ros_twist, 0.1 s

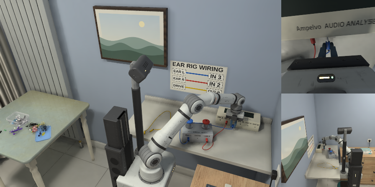R 485 497 45, 0 0 -100, 100 -2 0, 13. Base. Camera 467 -901 1144, -37 76 -53, 91 40 -6

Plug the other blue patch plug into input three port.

twist: {linear: {x: -0.004, y: 0.016, z: 0.003}, angular: {x: 0.00, y: 0.00, z: 0.00}}
gripper: {position: 0.000}
cmd_vel: {linear: {x: 0.000, y: 0.000}, angular: {z: 0.00}}
